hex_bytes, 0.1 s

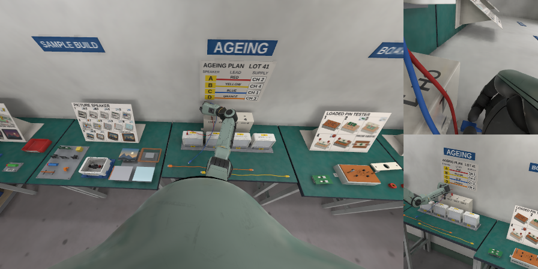R 43 695 746, -2 46 89, -99 -10 3, 2, tips 22 40 129, 25 69 132, 8 53 80, -13 50 71. Base. Camera 1676, 0 81 58, 100 0 0

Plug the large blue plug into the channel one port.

7F380080F800800800FEA800800800800800800800800800800800800800800800
